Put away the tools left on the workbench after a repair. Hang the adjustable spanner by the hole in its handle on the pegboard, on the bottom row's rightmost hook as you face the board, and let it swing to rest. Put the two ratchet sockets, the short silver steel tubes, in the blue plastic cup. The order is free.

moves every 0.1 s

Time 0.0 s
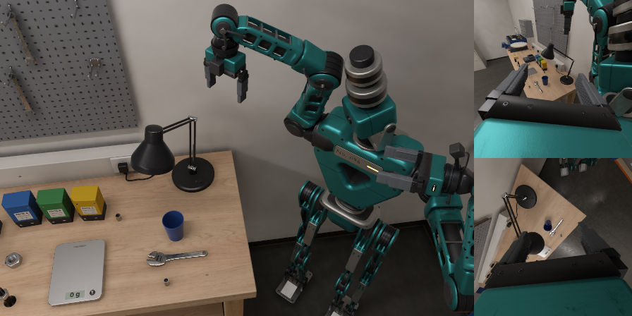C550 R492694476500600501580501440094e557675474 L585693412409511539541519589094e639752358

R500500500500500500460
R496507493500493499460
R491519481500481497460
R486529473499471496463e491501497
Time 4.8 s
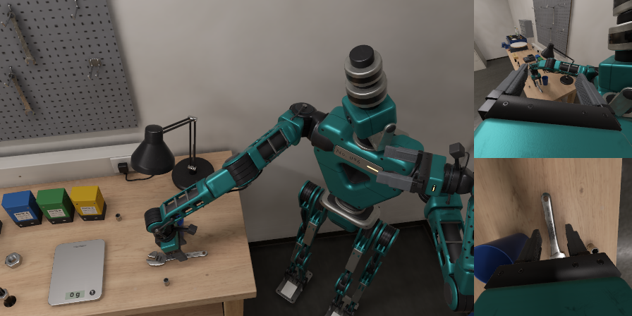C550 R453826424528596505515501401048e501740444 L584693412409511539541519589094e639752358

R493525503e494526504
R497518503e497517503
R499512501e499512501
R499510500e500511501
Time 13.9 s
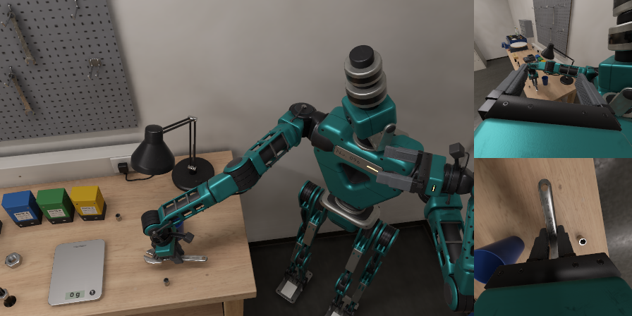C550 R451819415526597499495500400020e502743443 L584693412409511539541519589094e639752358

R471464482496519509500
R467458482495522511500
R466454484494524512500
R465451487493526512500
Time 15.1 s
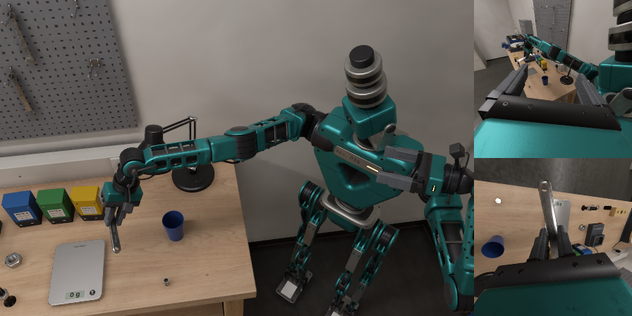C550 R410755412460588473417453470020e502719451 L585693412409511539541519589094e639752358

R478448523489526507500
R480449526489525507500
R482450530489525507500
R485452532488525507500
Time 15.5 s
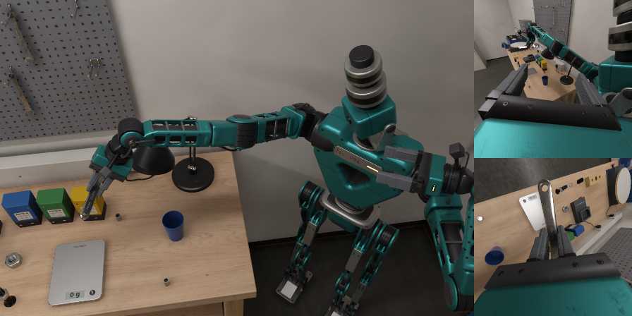C550 R402735423444579477418444507020e502711455 L584693412409511539541519589094e639752358

R489454536487525506500
R491454540487526506500
R493457541487526506500
R496461542487526505500
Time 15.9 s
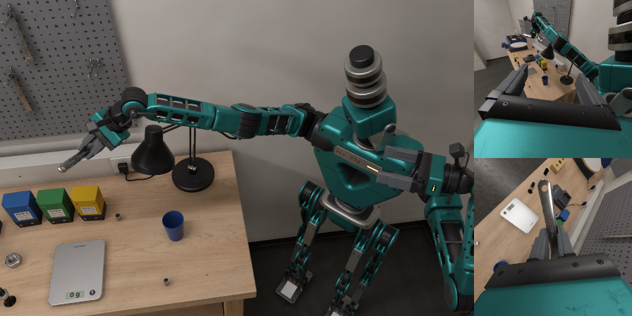C550 R397715440430570487434443549020e504705459 L584693412409511539541519589094e639752358

R498466545487527505500
R500470547488528504500
R503475547489528503500
R506482546490529503500
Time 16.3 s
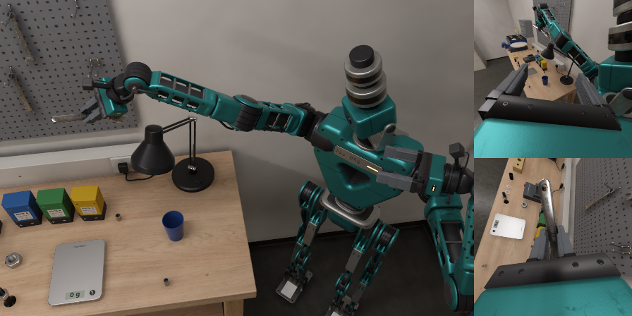C550 R397701463424565508471455584020e504701463 L584693413409511539541519589094e639752358

R510489544492530502500
R513496542494530500500
R516504539497530499500
R518510536499529498500
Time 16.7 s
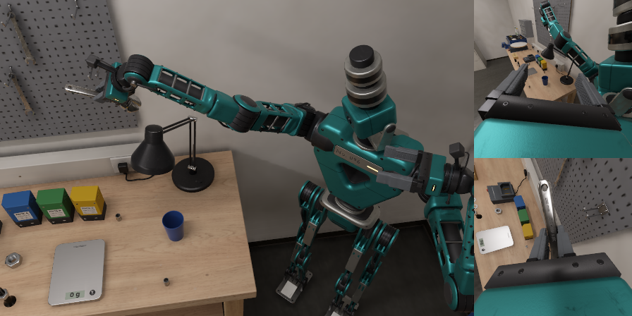C550 R403700482434566536512462592020e502702463 L584693413409511539541519589094e639752358

R518513528500526497500
R516514521501521497500
R510509511501511498500
hold
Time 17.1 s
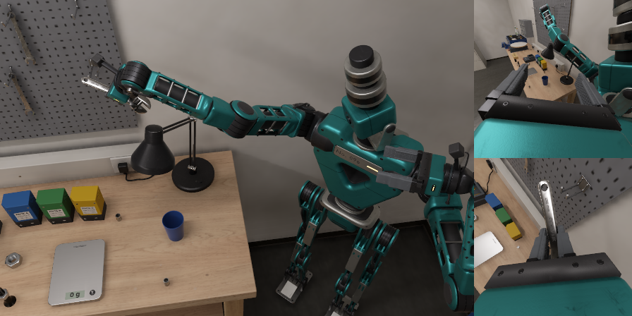C550 R409705490447568552533461586020e500706462 L584693412409511539541519589094e639752358

hold
R500499500501500499500
hold
R500500500500500500500
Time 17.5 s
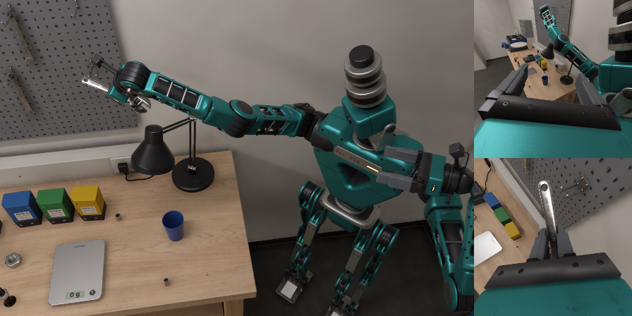C550 R409705490448568552533460585020e499706463 L584693412409511539541519589094e639752358

R501499499
R501499500
R500503509499501498500
R499507519499502496500
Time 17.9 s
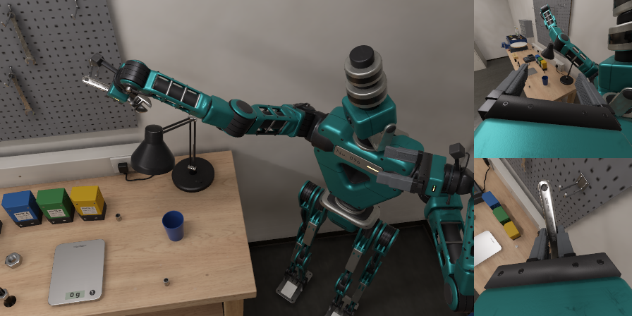C550 R409706492450569552533460585020e499706463 L585693412409511539541519589094e639752358

R499509523499502496500
R500508521498501497500
R501504512499501498500
hold
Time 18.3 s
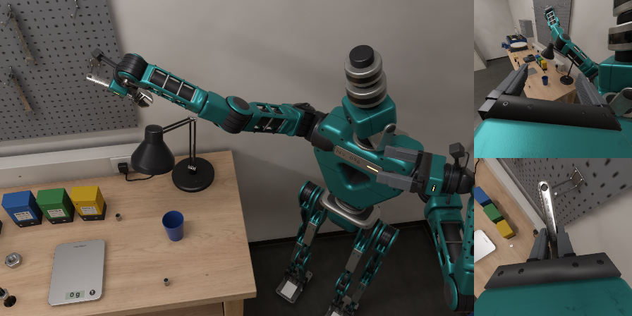C550 R408709500454572552533460585020e497706466 L585693413409511539541519589094e639752358

hold
hold
R501499500
R502499502
R503500503
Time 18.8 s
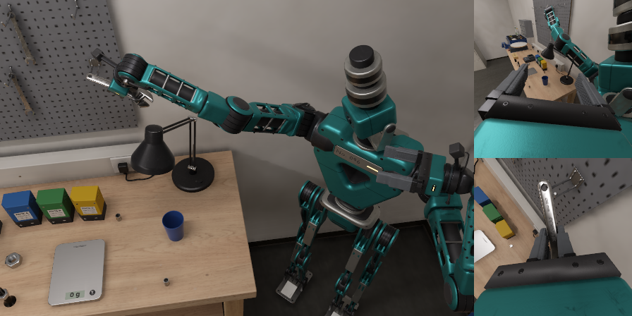C550 R408709500454572552533460585020e497706466 L584693412409511539541519589094e639752358

R503500504
R503500504
R503500503
R503500503
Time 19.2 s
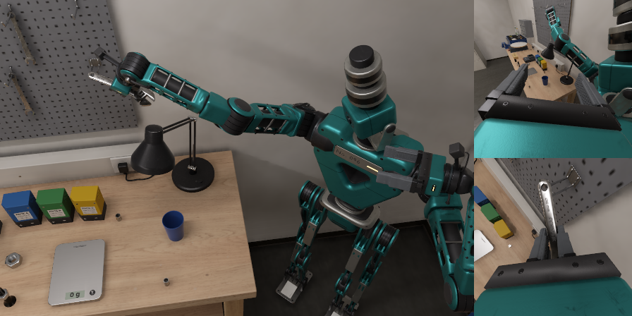C550 R409709502454572552533460585020e498706465 L584693412409511539541519589094e639752358

R503499503
R503500504
R502501503
R501502502
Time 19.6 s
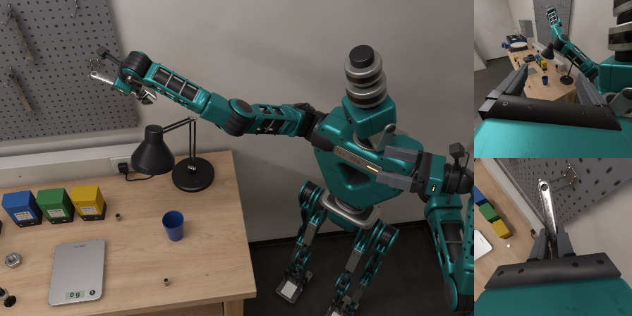C550 R410710503454572552533460585020e499706463 L584693412409511539541519589094e639752358

R500503502
R500503502
R500503502
R500503502
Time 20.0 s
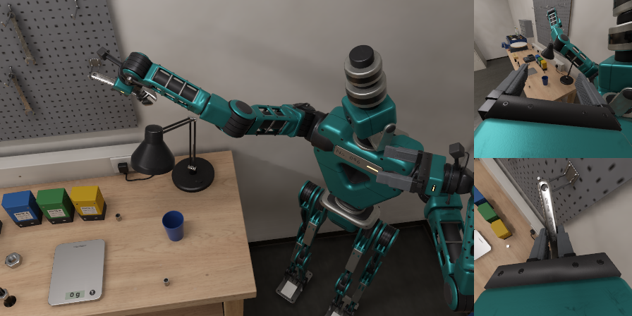C550 R410712504454572552534460585020e499707463 L584693412409511539541519589094e639752358

R500504502
R501504502
R501503502
R500503502
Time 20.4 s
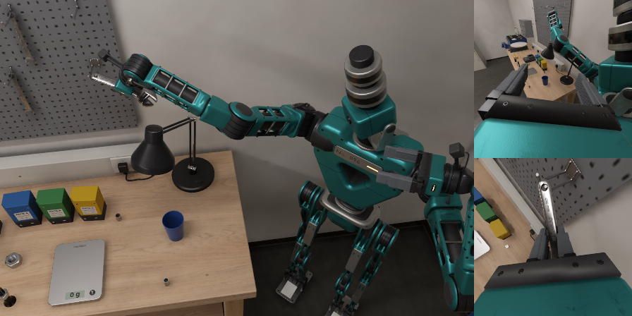C550 R410714505454572552533460585020e499708462 L584693412409511539541519589094e639752358

R500503503
R500503502
hold
R501499500
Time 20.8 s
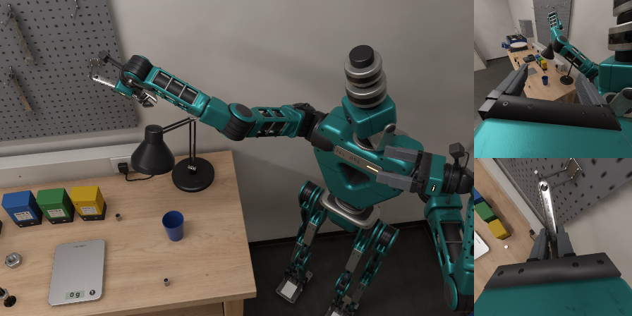C550 R410715506454572552533460585020e499708461 L584693412409511539541519589094e639752358

hold
hold
hold
R499502498500503503500
R497505496500507507500
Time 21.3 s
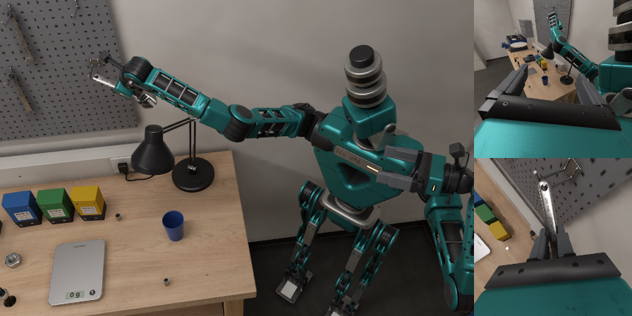C550 R410716506453570553538461584020e499709461 L585693413409511539541519589094e639752358

R495506494500510509500
R494506493500511511500
R494507493499511512500
R494507494499511512500
